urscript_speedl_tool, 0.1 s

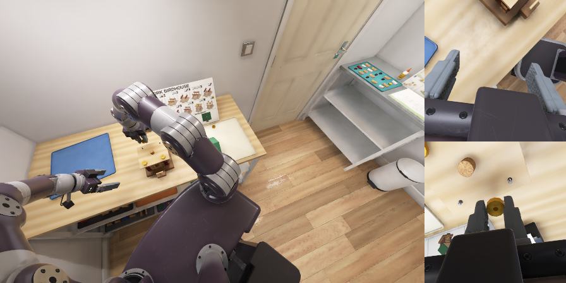R -377 704 438, 1 100 0, -99 1 -12, 25. L -471 682 216, 28 88 39, 81 0 -58, 94. Base. Head -52 59. Camera 891, 0 85 52, 100 0 0

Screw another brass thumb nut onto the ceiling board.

speedl(in_tool([0.025, 0.081, 0.019, -0.01, -0.02, -0.71]), a=5) # right
rq_move(254) # right
speedl(in_tool([0.000, 0.000, 0.000, 0.00, 0.00, 0.00]), a=5) # left
rq_move(1) # left
set_base([0.000, 0.000, 0.00])
set_head([0.00, 0.00])
